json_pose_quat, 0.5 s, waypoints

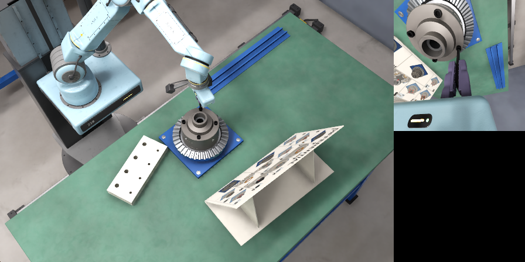R 519 235 198, -1 0 -100, -97 26 1, 5. Base. Camera 1176 -290 1453, -39 30 -87, 66 75 -4
{"arm": {"position": [0.519, 0.235, 0.198], "rotation": [0.002, 0.608, -0.794, -0.002], "gripper": 0.005}, "base": [0.000, 0.000, 0.000]}

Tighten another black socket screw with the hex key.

{"arm": {"position": [0.520, 0.234, 0.197], "rotation": [0.003, 0.815, -0.579, -0.001], "gripper": 0.000}}
